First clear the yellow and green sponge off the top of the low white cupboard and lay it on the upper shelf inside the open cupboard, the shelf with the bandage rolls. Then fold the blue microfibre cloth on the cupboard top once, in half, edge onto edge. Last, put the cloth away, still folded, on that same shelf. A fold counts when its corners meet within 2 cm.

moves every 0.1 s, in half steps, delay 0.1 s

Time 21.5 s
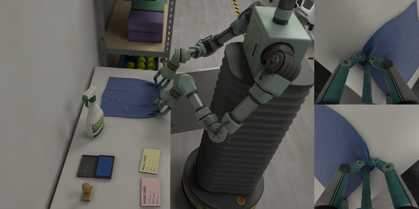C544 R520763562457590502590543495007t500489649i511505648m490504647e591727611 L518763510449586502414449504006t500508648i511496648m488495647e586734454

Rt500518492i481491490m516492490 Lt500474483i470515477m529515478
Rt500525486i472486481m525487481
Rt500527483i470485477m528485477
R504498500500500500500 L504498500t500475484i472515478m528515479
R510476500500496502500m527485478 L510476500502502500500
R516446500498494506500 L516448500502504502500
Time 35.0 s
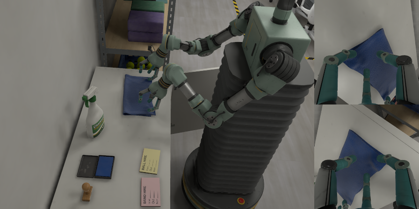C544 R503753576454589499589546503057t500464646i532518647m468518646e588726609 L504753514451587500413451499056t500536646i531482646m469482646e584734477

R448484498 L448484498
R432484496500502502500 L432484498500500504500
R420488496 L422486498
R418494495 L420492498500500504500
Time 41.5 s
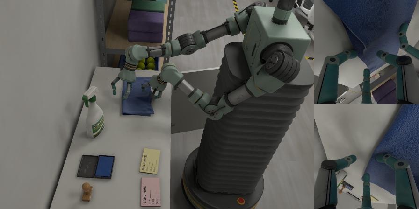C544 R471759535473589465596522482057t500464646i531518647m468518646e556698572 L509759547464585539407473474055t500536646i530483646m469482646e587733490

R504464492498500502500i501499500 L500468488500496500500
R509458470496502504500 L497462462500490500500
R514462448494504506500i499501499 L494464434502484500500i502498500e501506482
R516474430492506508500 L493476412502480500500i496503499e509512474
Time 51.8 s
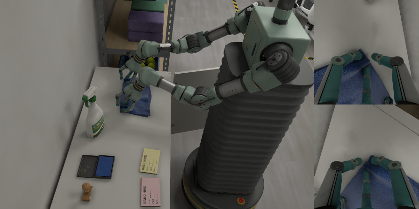C544 R473762573453588497588547504027t500479647i519509646m480510646e568713597 L473762517447585498415447496029t500522646i520491646m480490646e568719490

R502504492t500505500i496500501m503500501 L502504506t500496500i496500500m504501500
R502504490t500505500i496500501m503500501 L502504506t500495500i495500500m504501500
R502504490t500505500i496500501m503499501 L502504506t500494500i495500501m504501501
R502504490t500505500i495499500m503499501 L502504506t500495500i496500501m504501501
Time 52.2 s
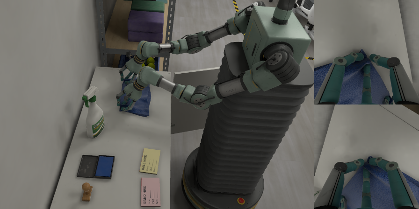C544 R473762572453588497588547504016t500485647i515506646m485508646e568713596 L473762519447585498415447496018t500516647i516493646m485492646e568718492

R502506492t500505500i495499500m503499501 L502504504t500495500i495500501m504501501
Rt500506500i494499500m504499501 Lt500494500i494501500m505501500
Rt500507499m504499500 Lt500494500i493501500m505502500
R502504496t500508499i498502500m505498500 Lt500493499i492501499m506502499
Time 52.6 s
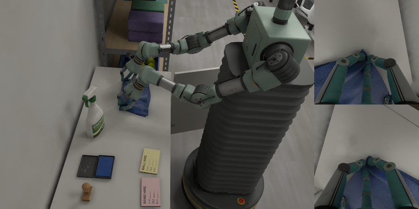C544 R473762571453588497588547504010t500489648i513504647m488506647e568713595 L473762520447585498415447496011t500511648i514496648m488494647e568718492

Rt500508496i491498496m507497497 Lt500496498i495499498m503501499
Rt500516491i480492489m517491490 Lt500487493i484505492m514507492
R504502498t500523485i470486480m526485481 L502502498t500479488i474511484m524513484
R516484498500498498500t500525484i469486478m528484479 L514486496500500500500t500474484i469514477m530517477
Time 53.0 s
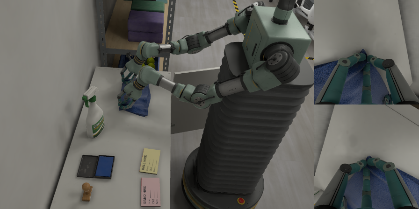C544 R473762570453588497588547504006t500492648i512503647m489506646e567713595 L472762520447585498415447496006t500509647i511497647m489494647e568718492

R532462499498498498500 L530464497500502502500
R550438498496498496500 L552438496500502504500i474510481
R566418496494496496500 L568418496500504506500
R576410496494496496500 L576410494500504508500i475508482e523530469
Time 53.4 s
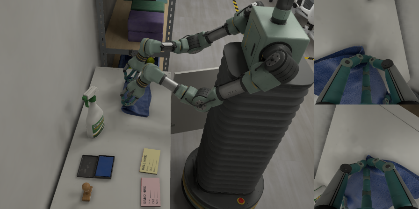C544 R478756570454589496589546504005t500492647i511503646m490506646e570714599 L477756520446584498416446497002t500507647i507502644m490493647e571721491

R576408498494494496500 L576410494500506506500e515522464
R576412496494494494500 L574412494500506506500e505514464
R574412496494494494500 L576414494502506506500e499508464
R580418496494496494500 L580420494502504506500e499508462
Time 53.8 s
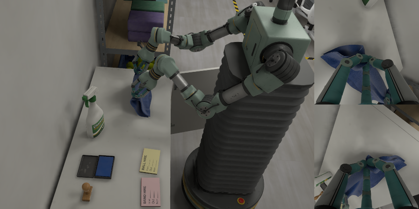C544 R492741570457590491590544505005t500492647i511503646m490506646e574716606 L491740519442581500419442500002t500507647i508502644m491493647e575726485

R586424497492494494500 L586428495502504508500e497506458
R596440495492494492500 L596442495500506510500
R604454495490492492500 L604456495500508510500
R610474495490492492500e532488561 L610476495502508510500
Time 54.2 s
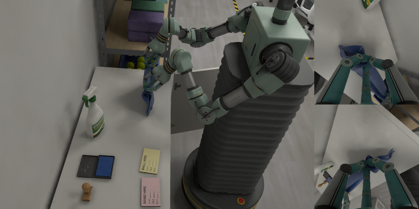C544 R507729569460590486591541506005t500492647i511503646m489506646e576714614 L506729519437578503422437502002t500507647i508502644m491493647e576728477

R612488495490492492500e542494559 L612490493502506512500
R614498495490492490500e546498553 L614500493502506512500
R614504495490492490500e550500552 L614506493502508512500
R612514493490494494500e561516542 L610516493502508510500e588548491
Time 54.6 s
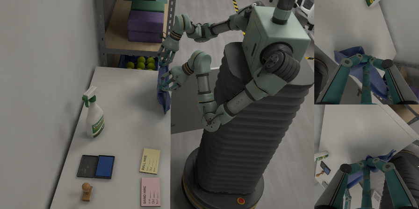C544 R526727569465591479592538508005t500492647i511503646m489506646e583712625 L525727518432573507427432504002t500507647i508502644m490493647e582733469

R606528491490498500500e575536528 L604528491502506508500e626560512
R592550487492504510500e602570497 L588550487500502502500e626554502
R575572484493510518500e631600464 L569570484498500494500
R551590478493516526500e658620427 L543588481496498488500
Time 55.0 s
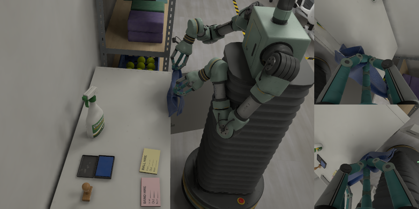C544 R544734567463589474591540506005t500492647i511503646m489506646e596718631 L542734517430570509430429506002t500507647i508502644m490493647e600742468

R533600477495520532500e681616398 L523598479496496484500
R521606479499524534500e689594396 L511602478497494482500
R517606482501524536500e681558413 L507604480497494480500
R515606482503524538500 L507602482497494480500
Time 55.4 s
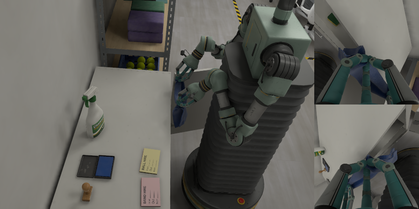C544 R549751564445580476583555494005t500492647i511503646m490506646e626737616 L546751514437577506423436506002t500507647i508502644m490493647e610744460

R515606482503524540500 L509604480497494480500
R515596482503520536500 L507592482499496482500
R512578484503516530500 L506576484498496486500
R508548486501510520500 L504546490498498490500
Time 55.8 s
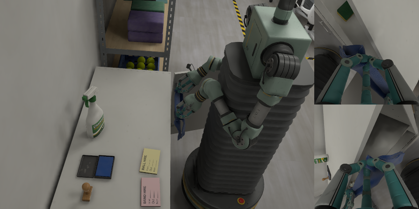C544 R551769562427567486568572484005t500492647i511502646m490506646e652741606 L548769511446584503416446504002t500507647i508502644m491493647e616745456

L502522496
R500504496
hold
hold
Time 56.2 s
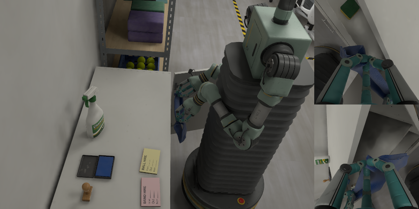C544 R551774560422562489563576483005t500492647i511502646m490506646e658741602 L548774510449586502414449504002t500507647i508502644m491493647e618745456

R502498500
hold
hold
hold
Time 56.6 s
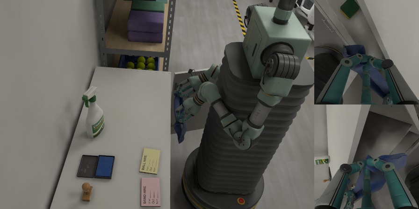C544 R551774560422562489563576483005t500492647i511502646m490506646e658741602 L548774510449586502414449504002t500507647i508502644m491493647e618745456

hold
hold
hold
hold
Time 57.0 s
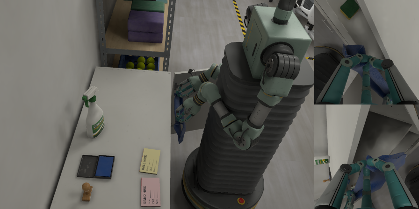C544 R551774560422562489563576483005t500492647i511502646m490506646e658741602 L548774510449586502414449504002t500507647i508502644m491493647e618745456

hold
hold
L502498498
hold
